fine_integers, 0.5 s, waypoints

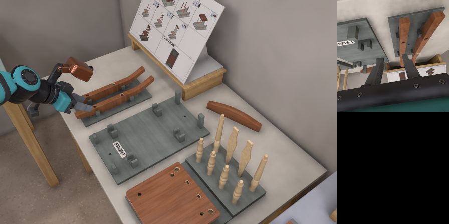R 832 -73 815, 60 -32 -73, 45 89 -3, 44. Base. Camera 337 -621 1514, 61 30 -73, 44 -90 0
83165,-7253,81539,5436,23458,-2509,4439,0,0,0

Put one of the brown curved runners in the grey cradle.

88968,-6361,77106,6044,22267,-2731,4439,4,-2,0
